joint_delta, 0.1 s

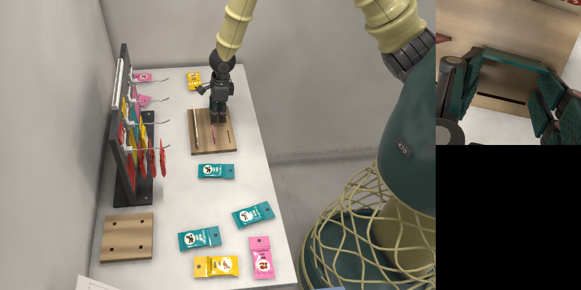R joints 142 21 -19 122 -16 -12 -3, 567 -475 45, 7 -2 -100, -18 -98 1, 59. Torso joints 605. Base. Camera 836 439 951, -19 -63 -75, -96 28 0

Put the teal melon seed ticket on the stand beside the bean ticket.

R534492497501503462499495 B500500500
